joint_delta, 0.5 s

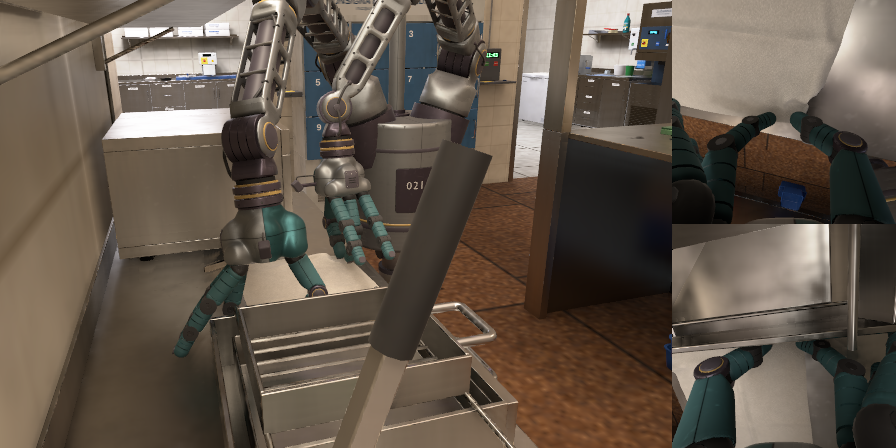R joints 20 54 -16 72 8 36 62, 802 -562 32, 22 6 -97, -12 -99 -8, 40, tips 0 -35 232, 37 163 207, 0 33 234, -37 164 206. L joints -47 67 6 102 -53 34 106, 448 -330 34, 15 2 -99, -98 -14 -16, 23, tips 0 25 231, 37 -164 207, 0 -26 234, -37 -164 207. Torso joints 232. Camera 1651 -696 525, -91 26 -32, 28 96 -1

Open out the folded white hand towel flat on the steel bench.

R503502502497501501498507t500499500i500500500m500507503 L477495491528498485527510t500510502i500500500r500500500
